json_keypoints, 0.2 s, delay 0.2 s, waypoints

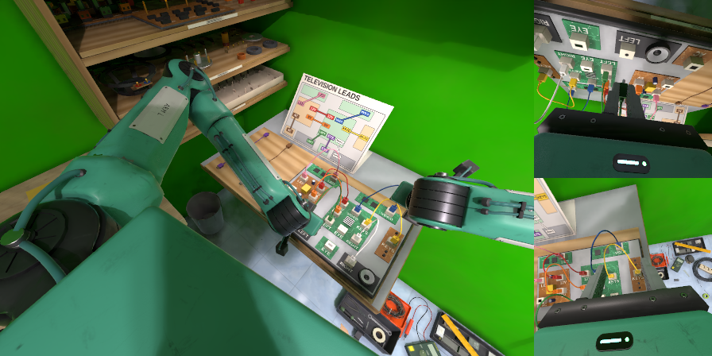R 564 -118 249, 63 -12 -77, -19 -98 0, 58. L 467 105 133, 59 -11 -80, 18 98 0, 13. Base. Head 32 50. Camera 121 41 703, 54 34 -77, 53 -85 0
{"right": {"points": [488.7, -103.1, 341.3, 571.6, -79.6, 249.2, 556.9, -155.9, 249.3]}, "left": {"points": [395.9, 118.2, 229.2, 469.8, 120.9, 133.3, 463.8, 88.9, 133.3]}, "base": [0.0, 0.0, 0.000], "head": [0.560, 0.869]}

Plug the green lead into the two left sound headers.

{"right": {"points": [489.0, -102.9, 340.9, 571.9, -81.4, 248.9, 557.5, -154.7, 249.1]}, "left": {"points": [393.1, 118.3, 187.0, 468.7, 114.7, 93.3, 465.0, 95.1, 93.2]}, "base": [0.1, -0.1, -0.001], "head": [0.560, 0.867]}
